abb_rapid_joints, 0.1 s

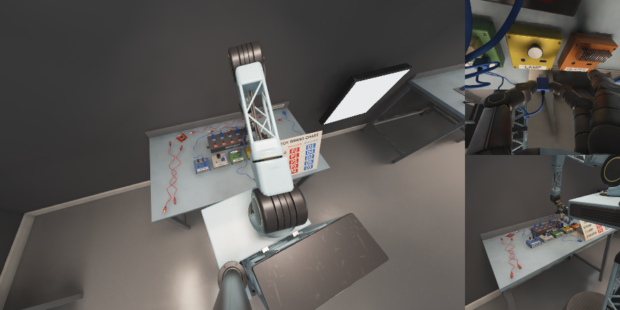R joints 11 61 -12 96 -7 55 77, 548 -249 968, -57 -9 -82, 1 -100 10, 19, tips 0 -21 175, 30 94 177, 0 21 177, -30 106 171. Torso joints 753. Camera 5 176 1890, 49 -21 -85, -40 -92 0
MoveAbsJ [10.7,61.4,-11.6,95.6,-6.7,55.0,77.2], vmax, fine, tool0;
g_MoveTo 19.5;
Set_thumb [0.0,-21.5,175.2];
Set_index [30.3,94.3,176.7];
Set_middle [0.0,21.3,177.2];
Set_ring [-30.3,106.2,171.5];
Set_torso [752.6];

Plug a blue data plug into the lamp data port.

MoveAbsJ [10.8,62.8,-11.3,94.9,-7.2,54.1,78.2], vmax, fine, tool0;
g_MoveTo 4.5;
Set_thumb [0.0,-3.9,168.4];
Set_index [30.3,93.7,177.0];
Set_middle [0.0,-5.4,165.4];
Set_ring [-30.3,108.2,170.2];
